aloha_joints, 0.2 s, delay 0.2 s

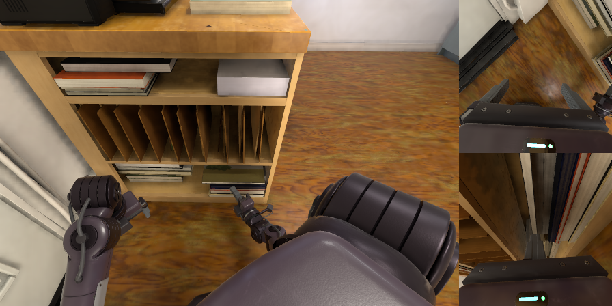R joints -10 -2 35 62 -26 37 -102, 458 -416 187, 97 -25 -1, -1 0 -100, 0. L joints 20 -5 -38 98 5 -110 33, 478 -25 391, 17 1 -98, 1 -100 -1, 110. Torso joints 224. Head -44 46. Camera 110 -57 936, 50 -48 -72, -69 -72 0
[0.354, -0.093, -0.660, 1.712, 0.092, -1.912, 0.583, 1.00, -0.183, -0.040, 0.615, 1.074, -0.450, 0.640, -1.783, 0.00, 0.224, -0.767, 0.805]

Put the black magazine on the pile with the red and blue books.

[0.354, -0.093, -0.660, 1.712, 0.092, -1.912, 0.583, 1.00, -0.135, 0.005, 0.613, 1.017, -0.443, 0.637, -1.767, 0.00, 0.224, -0.767, 0.806]
